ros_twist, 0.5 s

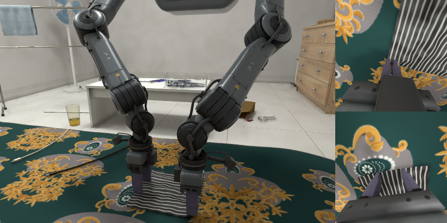R 402 -93 162, 0 0 -100, -100 4 0, 56. L 483 78 172, 4 0 -100, -100 -4 -4, 8. Base. Camera 977 156 584, -92 -26 -29, -27 96 -1

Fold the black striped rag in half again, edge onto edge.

right_twist: {linear: {x: 0.000, y: 0.001, z: -0.002}, angular: {x: 0.00, y: 0.00, z: 0.00}}
right_gripper: {position: 0.056}
left_twist: {linear: {x: 0.002, y: -0.019, z: -0.017}, angular: {x: 0.00, y: 0.00, z: 0.00}}
left_gripper: {position: 0.009}
cmd_vel: {linear: {x: 0.000, y: 0.000}, angular: {z: 0.000}}
